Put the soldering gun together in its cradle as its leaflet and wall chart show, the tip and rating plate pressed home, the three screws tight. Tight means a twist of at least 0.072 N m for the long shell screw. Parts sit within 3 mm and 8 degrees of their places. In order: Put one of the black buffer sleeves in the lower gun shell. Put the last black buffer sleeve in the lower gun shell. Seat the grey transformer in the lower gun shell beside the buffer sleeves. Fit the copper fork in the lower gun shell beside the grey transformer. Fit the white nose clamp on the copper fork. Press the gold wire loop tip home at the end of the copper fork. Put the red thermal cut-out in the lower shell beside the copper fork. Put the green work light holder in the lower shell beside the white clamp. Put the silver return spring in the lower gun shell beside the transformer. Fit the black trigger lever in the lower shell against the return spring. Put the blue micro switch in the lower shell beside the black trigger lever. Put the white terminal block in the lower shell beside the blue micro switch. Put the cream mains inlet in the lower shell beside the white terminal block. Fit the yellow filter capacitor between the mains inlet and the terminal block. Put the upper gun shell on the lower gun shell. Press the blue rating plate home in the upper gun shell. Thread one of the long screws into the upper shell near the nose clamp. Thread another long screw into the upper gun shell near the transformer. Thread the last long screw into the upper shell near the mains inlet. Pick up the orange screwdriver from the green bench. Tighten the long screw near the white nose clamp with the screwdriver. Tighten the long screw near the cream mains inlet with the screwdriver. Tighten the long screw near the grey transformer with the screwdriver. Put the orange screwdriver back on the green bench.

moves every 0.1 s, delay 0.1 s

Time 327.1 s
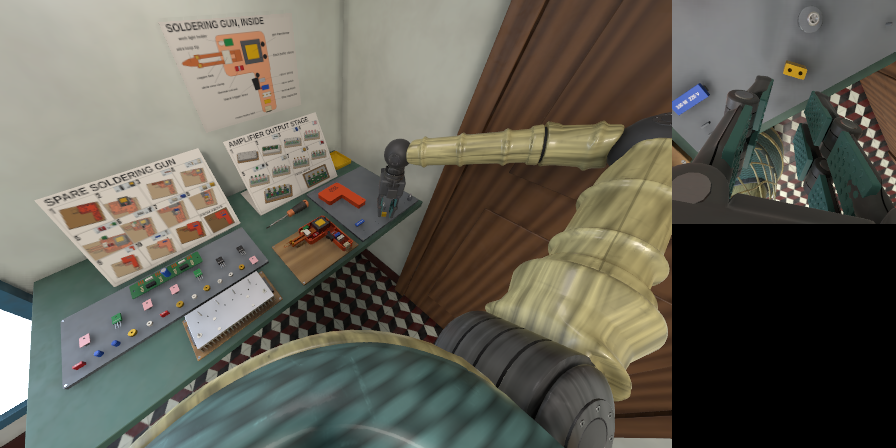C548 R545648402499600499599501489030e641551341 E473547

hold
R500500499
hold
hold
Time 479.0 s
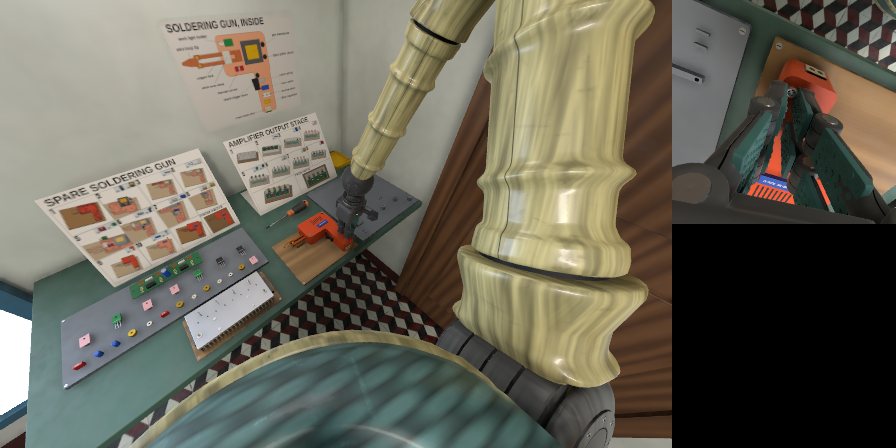C548 R506646375490599510433500426008e548478341 E473547

hold
hold
R499501500500498500500
R498500498500484500500
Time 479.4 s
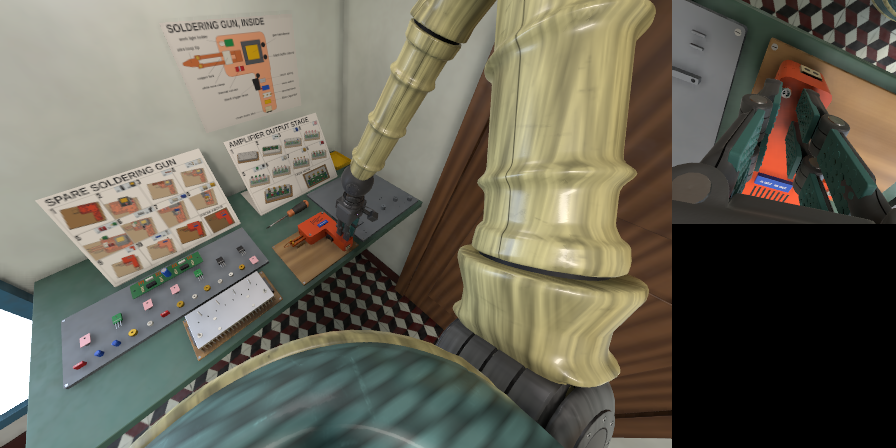C548 R506646375490599509434500425016e549478342 E473547

R497500496500470501500
R498500495500461501500
R499500494500457501500
R499500493499455501500
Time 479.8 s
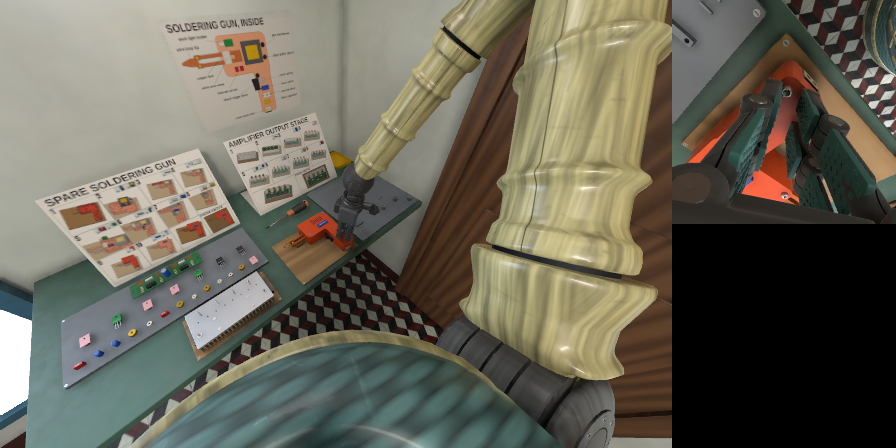C548 R505646373486599502483500401016e573488348 E473547

R500500493499452500500
R501500493500450500500e549540511
R502500494500450501500
R503500494499450501500
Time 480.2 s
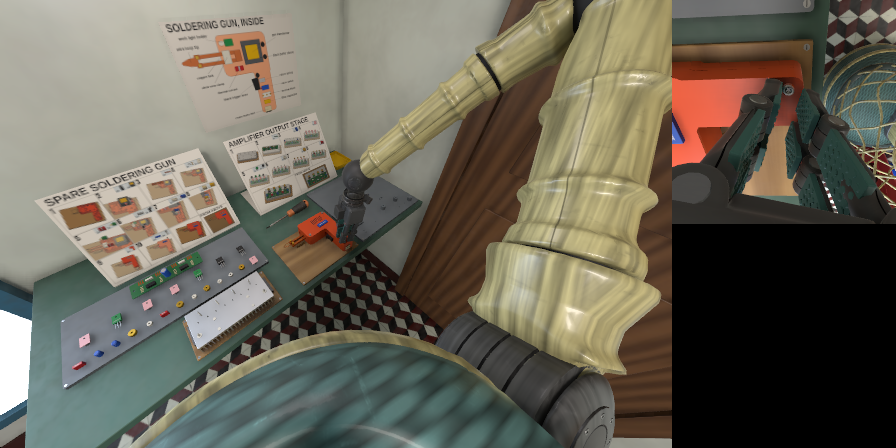C548 R506646370488599492555500416016e595504353 E473547

R505500495499450500500e520526508
R505500496500450500500e514523508
R506500497500450500500e510518507
R507500499500449500500e505514506
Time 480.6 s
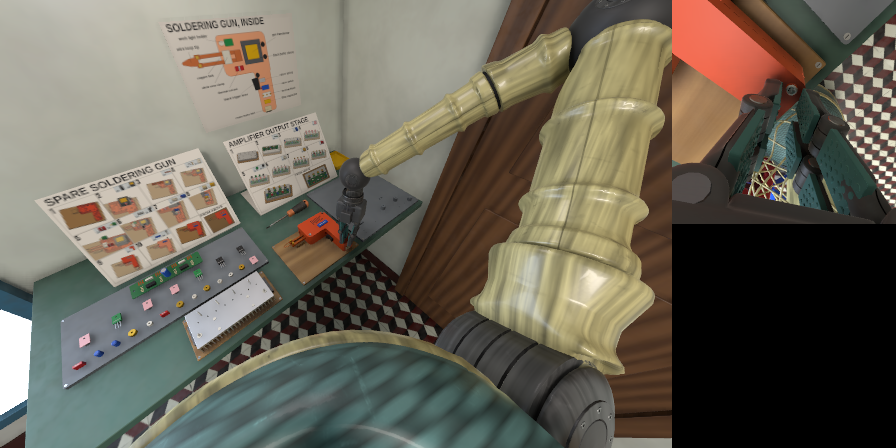C548 R508646368497599486597500477016e602514356 E473547

R507500500499447500500e502512506
R506500501499446500500e501509505
R506500503500445500500e499508505
R506500504500444500500
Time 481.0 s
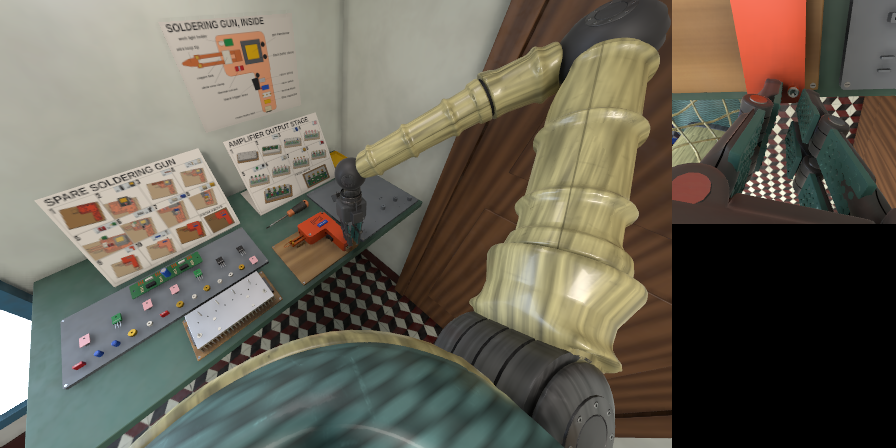C548 R512646369508599488583500556016e603519358 E473547

R505500505499447500500
R503500505500455500500e500503502
R501500504500467500484e502503501
R501500502500483500500
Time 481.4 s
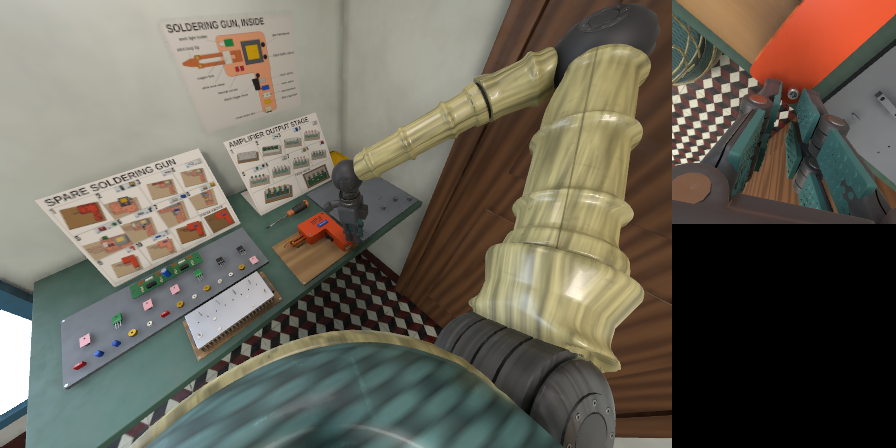C548 R513646371514599495529500596014e603520359 E473547

hold
hold
hold
hold
R498499496500514500500
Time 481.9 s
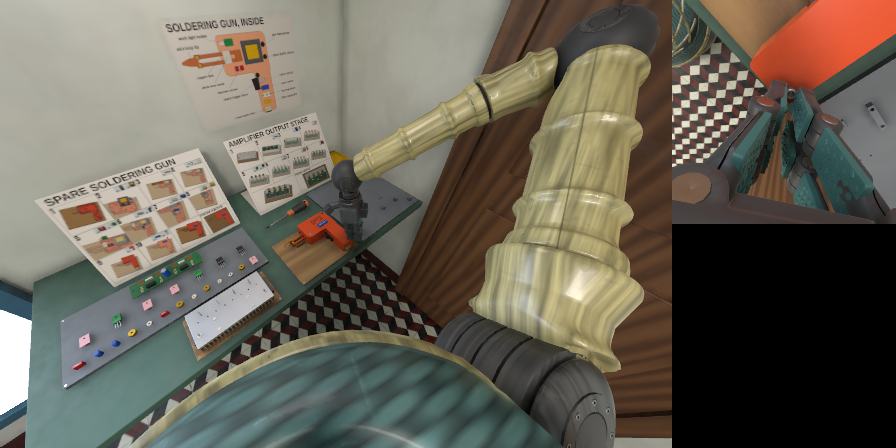C548 R514646371514599496525500597008e603520359 E473547

R497499494500530500500
R496499493499541500500e501499499
R495499492499549500500e503500498
R493499493500553500500e503497497
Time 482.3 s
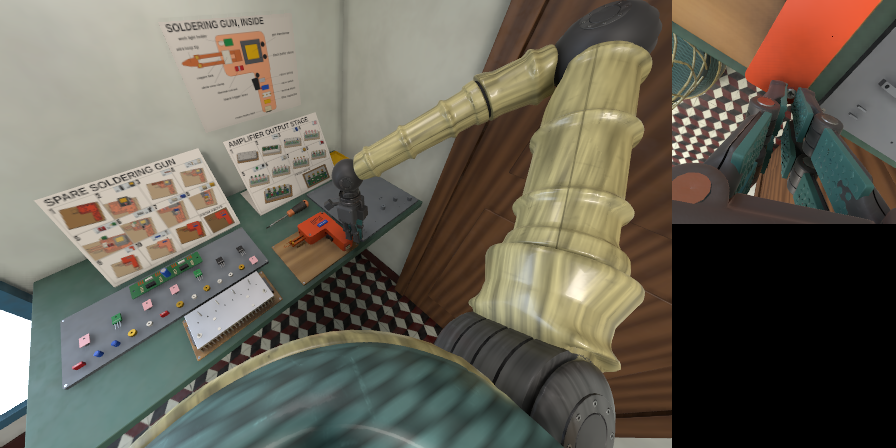C548 R513646370511599490566500575008e603519358 E473547

R493499493500554500500e502494496
R492499495500553500500e501492495
R491499496500553500500e499490495
R491499498500554500500e497488494
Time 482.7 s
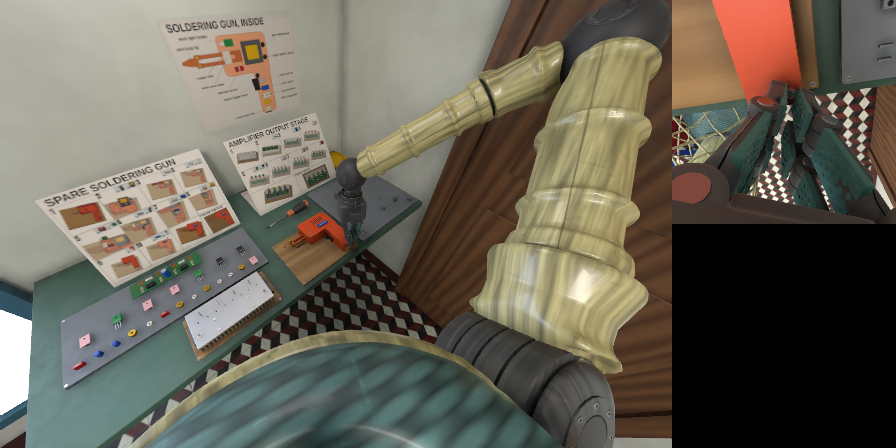C548 R510646368501599486600500505008e603516356 E473547

R491500499500554500500e494485494
R492500500500553500500
R493499501499552500500
R494499502499550500500e480475493
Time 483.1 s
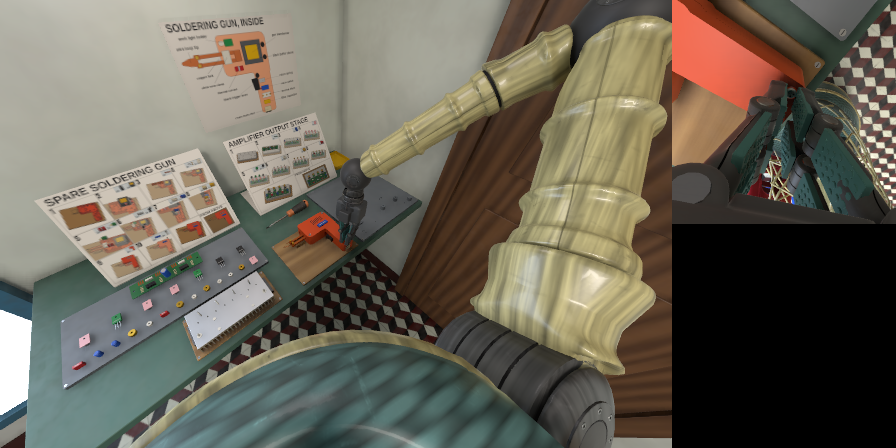C548 R507646369490599490574500433008e598507354 E473547

R495500503499549500500e473472493
R497500504499550500500e464467491
R498500504499550500500e454464490
R499500504499549499500e443462488
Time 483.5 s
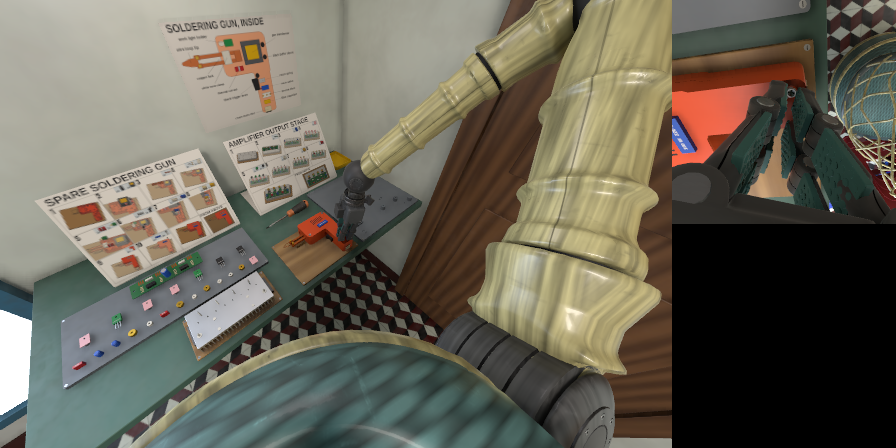C548 R505646372485599499510500400008e583494350 E473547

R500500503499548499500e433462486
R501500502500546499500
R502500501500541499500
R502500500499533499500e452485488
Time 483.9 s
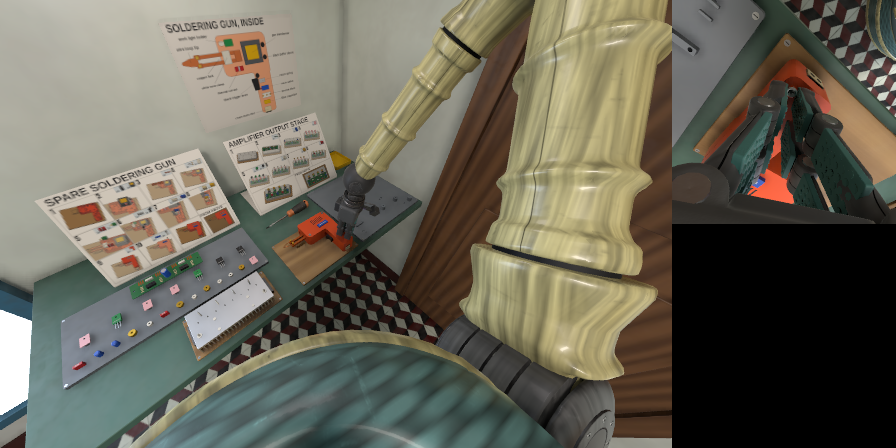C548 R506646375488599508445500416008e553479343 E473547

R501500498499519500500
hold
hold
R499500496499502500514
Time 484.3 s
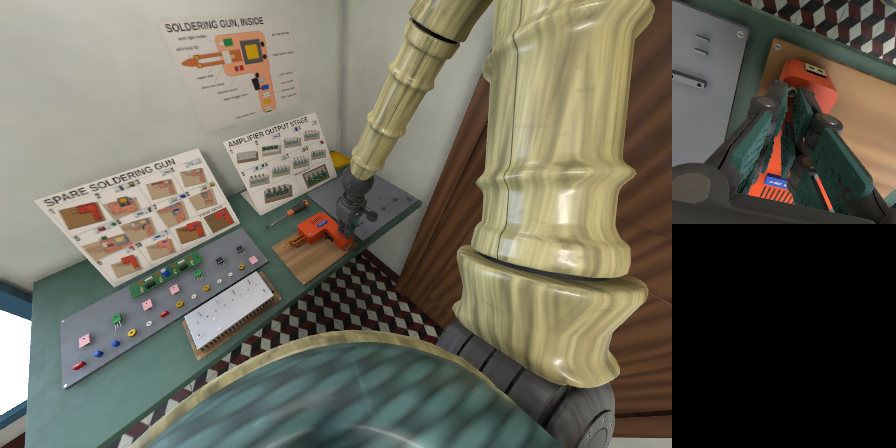C548 R506646376490599511429500430008e547477341 E473547

R499500496499502500508
R499500497
hold
R499501500500497501500
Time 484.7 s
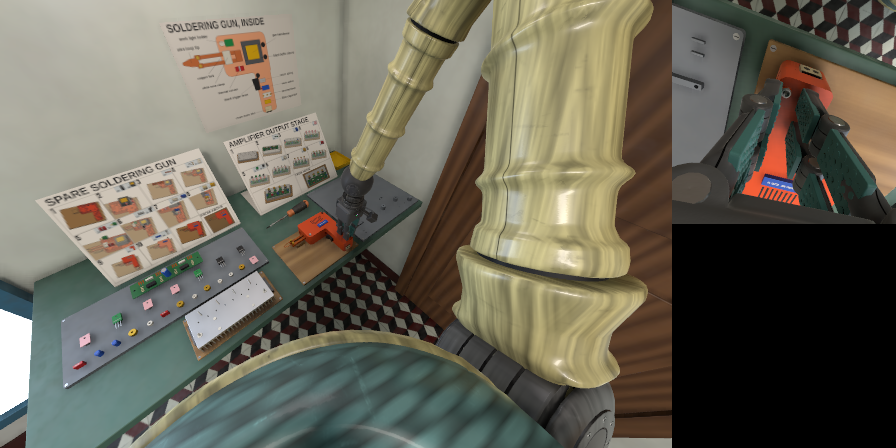C548 R506646375491599510428500431016e547477341 E473547

R498500498500484501500
R497500496500471500500
R497501495499463501500
R497500494499458501500
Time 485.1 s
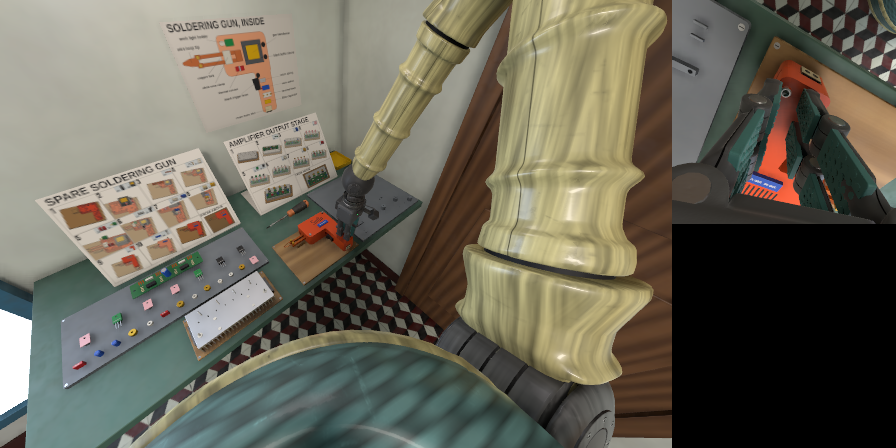C548 R506646374488599507452500412016e565484346 E473547

R498500494500455501500e570539515
R499500493500454501500e561541513
R500500493499453501500e551539511
R502500494499452501500e539536510
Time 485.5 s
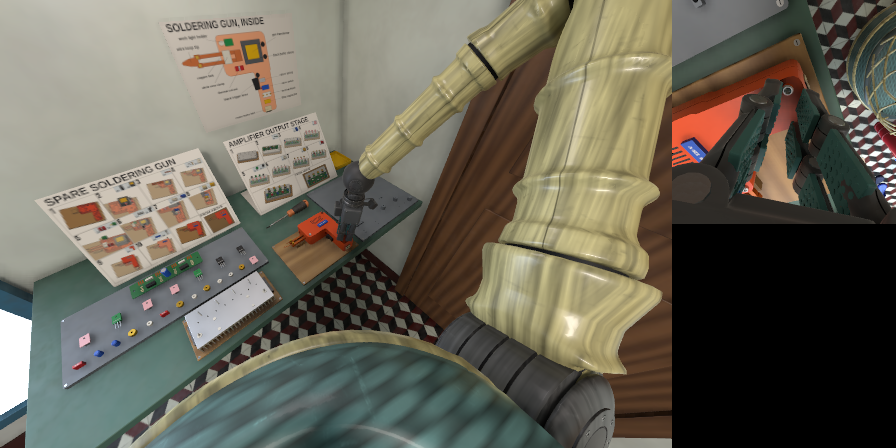C548 R505646371486599497519500402016e591500352 E473547

R503500494500452501500e531532508
R504500494500452500500e523528507
R505500495500450500500e516524507
R506501496499449500500e510520507
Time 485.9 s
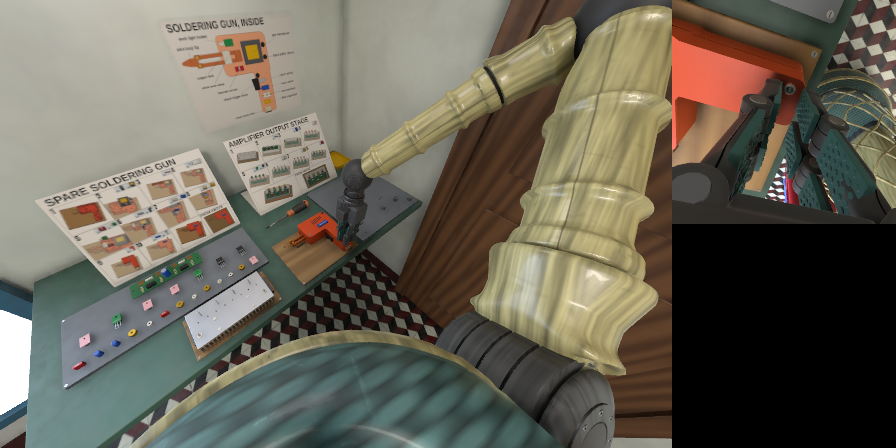C548 R507646369492599488580500440016e602512355 E473547

R506500498499448500500e506516507
R507500499500448500500e503513506
R507501501500448501500e501510505
R506500502499447500500e499508505
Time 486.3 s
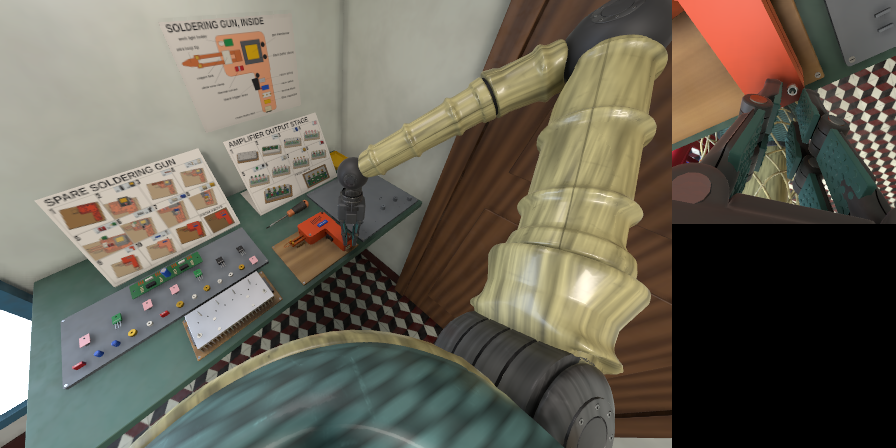C548 R510646368502599486599500515016e604518357 E473547

R506500503500447500500e498505504
R505500504500448500500e498504504
R504500504500451500500e498504503
R502500505500459500500e499503502
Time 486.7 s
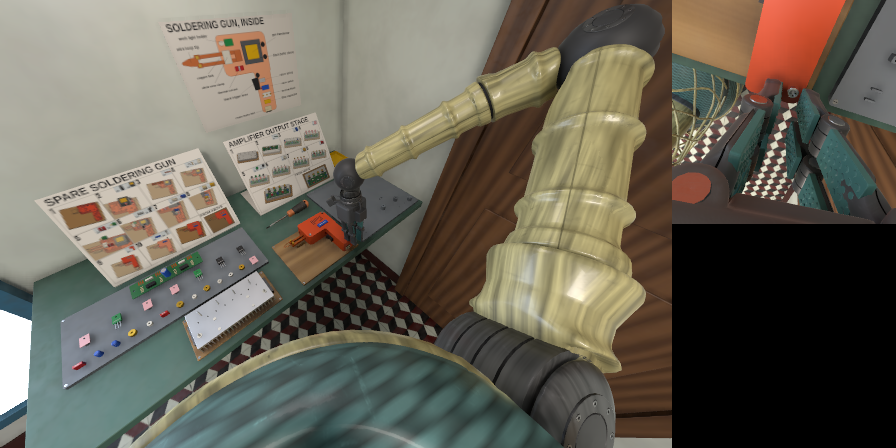C548 R513646370512599491558500581016e604521359 E473547

R501500504500470500484
R501500502500485500500
R500500500
hold
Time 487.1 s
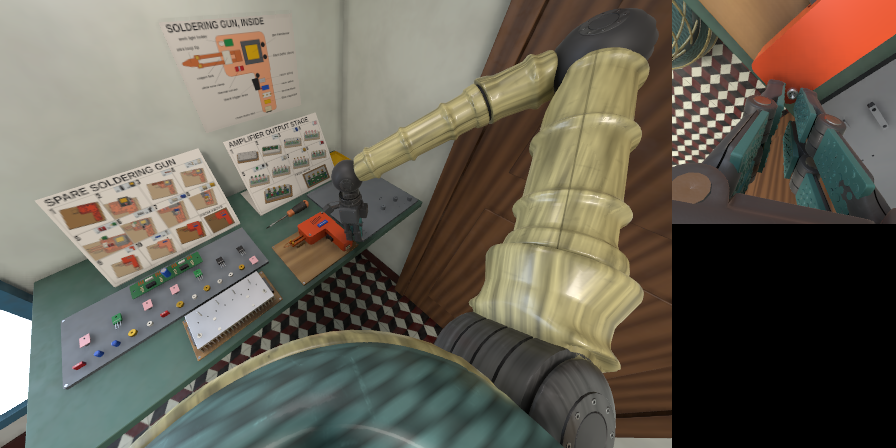C548 R513646371514599496525500597008e603521359 E473547

hold
hold
R499500496500515500500
R498500494500530500500e500498499
R496500492499543500500e500499499
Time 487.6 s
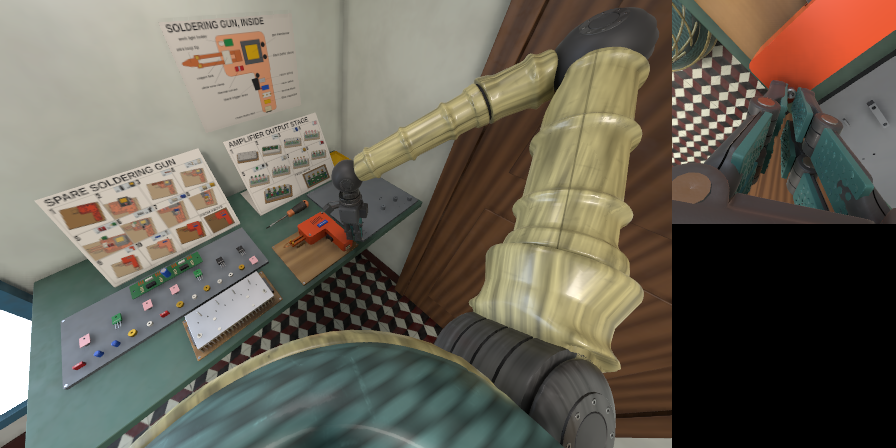C548 R513646371513599495539500592008e603520359 E473547

R495500492499551500500e501498498
R493500492500554500500e501496497
R492500493500555499500e501495497
R492500495499556500500e501494496
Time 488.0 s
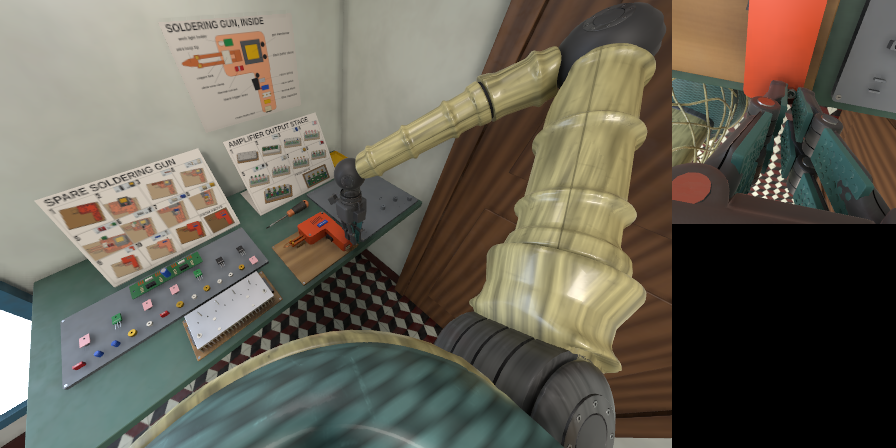C548 R511646369506599488592500540008e603519358 E473547

R491500496499556500500e500491495
R492500497500554500500e497487494
R492500499500553500500e494485494
R493500501499553500500e490483495
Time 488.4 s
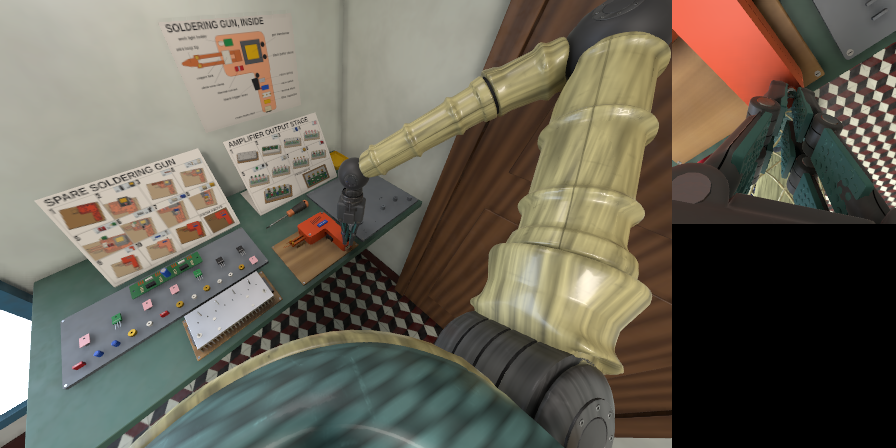C548 R508646369494599488592500461008e602513355 E473547

R493500502499552500500e485479494
R495500502499550500500e479475493
R496500503499549500500e473471493
R497500503499549500500e465468493
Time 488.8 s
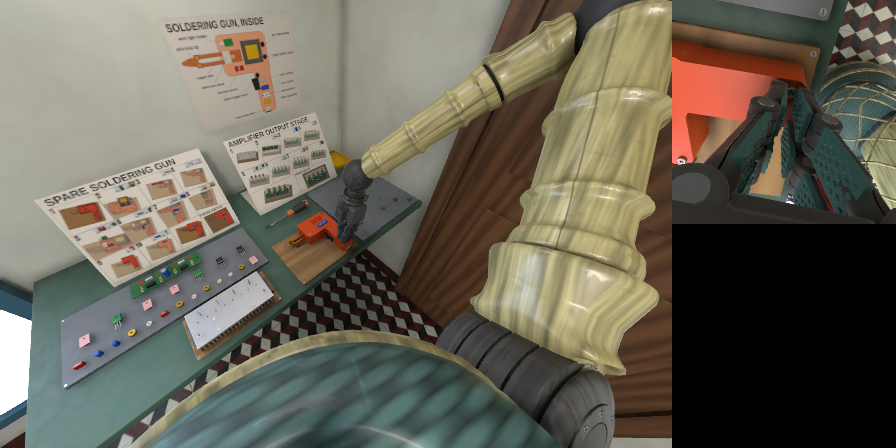C548 R506646371487599495541500409008e594502352 E473547

R498500503499549499500
R499500503499549499500e446463489
R501500503499549499500
R502500502500548500500
